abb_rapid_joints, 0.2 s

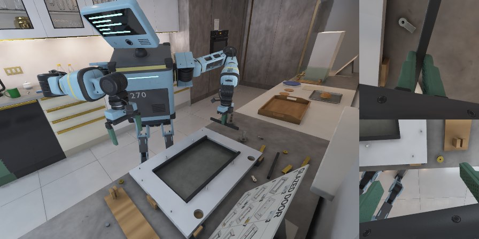R joints 119 19 -90 89 -82 90 -157, 503 -45 261, 4 4 -100, 74 -68 0, 110. L joints 79 117 -92 139 -104 61 63, 188 475 93, -1 0 -100, -61 79 0, 11. Torso joints 459. Base. Camera 1066 128 610, -88 6 -47, 10 99 -5
T_ROB_R: MoveAbsJ [119.4,19.0,-90.5,89.2,-82.3,89.9,-157.2], vmax, fine, tool0;
T_ROB_R: g_MoveTo 110.0;
T_ROB_L: MoveAbsJ [79.1,116.8,-91.7,138.7,-103.7,60.6,62.9], vmax, fine, tool0;
T_ROB_L: g_MoveTo 10.7;
Set_torso [458.8];
Set_base [0.0,0.0,0.0];

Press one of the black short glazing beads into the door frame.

T_ROB_R: MoveAbsJ [119.5,19.1,-90.4,89.4,-82.3,89.9,-157.1], vmax, fine, tool0;
T_ROB_L: MoveAbsJ [79.8,109.5,-86.8,137.6,-102.8,65.7,68.7], vmax, fine, tool0;
T_ROB_L: g_MoveTo 0.0;
